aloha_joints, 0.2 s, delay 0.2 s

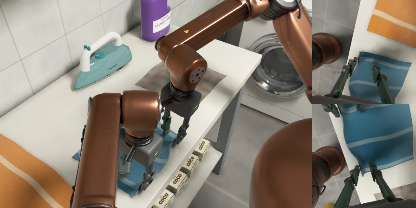R joints 151 46 -107 98 -53 74 -20, 539 35 45, 10 0 -99, 99 0 10, 35. L joints 147 84 -108 113 -64 85 143, 539 217 45, 10 0 -99, 99 0 10, 50. Torso joints 121. Camera 245 549 727, 41 -60 -69, -82 -57 0
[2.560, 1.466, -1.883, 1.975, -1.113, 1.476, 2.487, 0.36, 2.629, 0.800, -1.862, 1.703, -0.917, 1.290, -0.347, 0.25, 0.121]

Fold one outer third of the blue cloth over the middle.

[2.558, 1.472, -1.880, 2.009, -1.116, 1.463, 2.514, 0.00, 2.631, 0.790, -1.859, 1.725, -0.921, 1.274, -0.319, 0.00, 0.121]
